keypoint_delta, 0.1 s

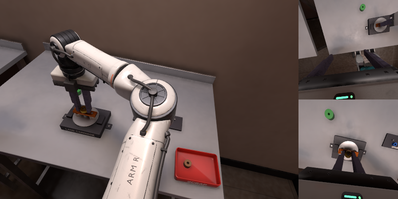R -194 502 419, 0 100 0, 99 0 -13, 29. L -472 324 362, 0 100 0, 98 0 -21, 128. Base. Camera 1470, 7 72 69, 99 -10 0

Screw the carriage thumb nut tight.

R500500500516500517484500484 L500500500 B500500500
